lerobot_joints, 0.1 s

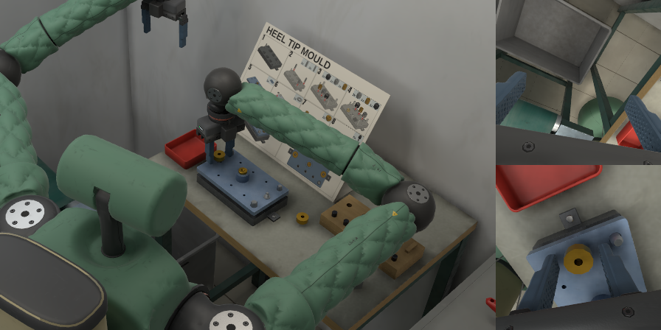R joints 90 16 -75 112 -84 104 -150, 590 127 69, -1 0 -100, 92 -40 -1, 45. L joints 95 57 -69 90 93 -115 35, 797 453 190, 0 0 -100, 0 -100 0, 110. Torso joints 449. Camera -594 -631 1283, 65 37 -66, 54 -84 6
{"right_j1.pos": 89.9, "right_j2.pos": 16.5, "right_j3.pos": -74.7, "right_j4.pos": 112.3, "right_j5.pos": -84.3, "right_j6.pos": 103.9, "right_j7.pos": -150.1, "right_grip.pos": 41, "left_j1.pos": 95.3, "left_j2.pos": 56.6, "left_j3.pos": -69.1, "left_j4.pos": 90.1, "left_j5.pos": 92.9, "left_j6.pos": -115.0, "left_j7.pos": 34.6, "left_grip.pos": 100, "t1.pos": 448.8}

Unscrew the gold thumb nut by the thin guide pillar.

{"right_j1.pos": 89.1, "right_j2.pos": 16.7, "right_j3.pos": -75.4, "right_j4.pos": 112.7, "right_j5.pos": -85.3, "right_j6.pos": 103.3, "right_j7.pos": -150.1, "right_grip.pos": 41, "left_j1.pos": 94.4, "left_j2.pos": 57.1, "left_j3.pos": -69.3, "left_j4.pos": 90.9, "left_j5.pos": 92.6, "left_j6.pos": -114.0, "left_j7.pos": 34.7, "left_grip.pos": 100, "t1.pos": 462.5}
